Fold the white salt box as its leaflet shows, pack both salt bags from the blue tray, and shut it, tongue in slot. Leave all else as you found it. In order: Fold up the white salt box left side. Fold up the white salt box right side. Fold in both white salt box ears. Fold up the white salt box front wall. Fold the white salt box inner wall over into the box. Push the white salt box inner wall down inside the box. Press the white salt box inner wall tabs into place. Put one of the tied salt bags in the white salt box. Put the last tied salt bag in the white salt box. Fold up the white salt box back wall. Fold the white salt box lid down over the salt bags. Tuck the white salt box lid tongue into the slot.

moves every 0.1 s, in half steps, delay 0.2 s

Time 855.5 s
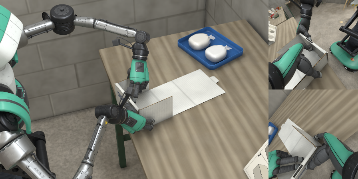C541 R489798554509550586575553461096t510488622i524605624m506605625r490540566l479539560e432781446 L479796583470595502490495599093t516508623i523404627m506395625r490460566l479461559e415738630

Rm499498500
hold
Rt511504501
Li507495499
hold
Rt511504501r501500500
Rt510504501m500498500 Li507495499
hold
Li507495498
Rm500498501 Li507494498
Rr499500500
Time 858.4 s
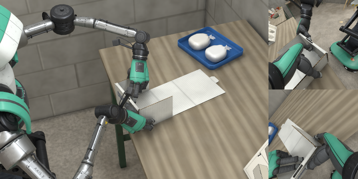C541 R489798554509549586575553461096t511488622i524605624m506605625r490540566l479539560e432781446 L479796583470595501490495599093t516508623i523405626m506395625r490460566l479461559e415738630

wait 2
Li506501501
Lt497498501
Li506502501
Li506500500
Rr500500501 Lt498496501
Li507497499
hold
Li507496499
Rm500497500
Li507496499
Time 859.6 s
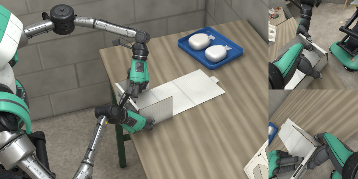C541 R489798554509549586575553461096t511488622i524605624m506605625r490540566l479539560e432781446 L479796583470595502490495599095t515510623i523406627m506395625r490460566l479461559e415738630

Li507495499
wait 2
Li507494498
Rr501500500 Li507493498
Li507494499
Rt512505501 Li507493499
hold
Rt513504501r499500499
R504502505499504503500 Li507492497
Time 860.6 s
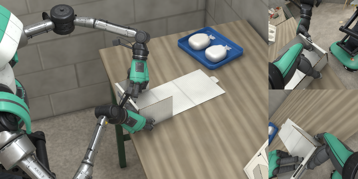C541 R489798554509549586575553462096t511489622i524605624m507606625r491540566l479539560e432781446 L479796583470595502490495599095t515510623i523406627m506395625r490460566l479461559e415738629

Rr499500500 Li507491497
Lt499496500i507490497
Rm499497501
Rt512504501
Lt498498501i507491498
Li507492498
Ri500498500
Ri500497501 Lt498497500
Rt511503501i500496501 Li507493498
Ri499494502m499496501 Li507493499
R505500506i499493502 Lt497498501i507494499
Ri499493502
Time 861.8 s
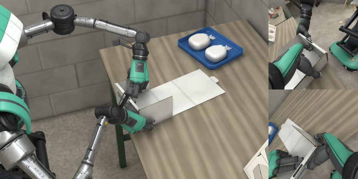C541 R489798554509549586575553461096t512488622i524604624m507606625r490540566l479539560e432781446 L479796583470595502490495599093t516508623i523405626m506395625r490460566l479461559e416738629

Rt512504502i500492502m499497500
Rt512507502i500489503m499494500 Lt497497501
R503500505501500502500t512504502i500492502m499498500
R499498503502496504500t512509503i499489503m499495500 L495502494
R498498501504492505500t512505502i499492502m499499501 L497504495
R497496499505488506500m499500500 L499504494i506495499
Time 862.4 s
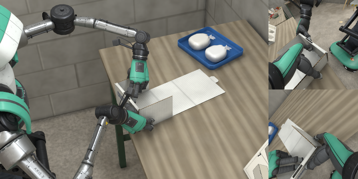C541 R489798553508550586576553462096t512487622i524602626m506604625r490540566l479539560e432781446 L479796583470595502490495599096t515511623i523405627m506395625r490460566l479461559e416738629

R498496496511482513500t509504501i500493502m500500501 L499504494t496496500
R503494492516478519500i500494501m500501500 Li504495499
R508492489519474526500t505503500i500495501
R513492489522472532500t503501500i500495501 Lt495497500i503495499
R515490490523474533500t503501500i500497501m501501500
